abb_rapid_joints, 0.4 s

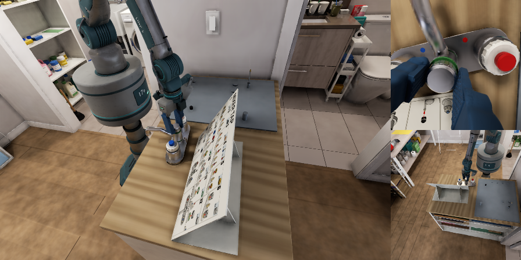R joints 30 39 116 -1 25 -5, 450 -243 98, 0 0 -100, 42 91 0, 35. Torso joints 305. Base. Camera 694 -761 615, -23 68 -70, 97 25 -8
MoveAbsJ [29.9,39.3,115.8,-0.7,24.8,-4.6], vmax, fine, tool0;
g_MoveTo 34.6;
Set_torso [305.0];
Set_base [0.0,0.0,0.0];

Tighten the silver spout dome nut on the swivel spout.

MoveAbsJ [30.0,39.8,114.6,0.7,25.5,11.6], vmax, fine, tool0;
g_MoveTo 26.8;
Set_base [0.0,0.1,0.0];
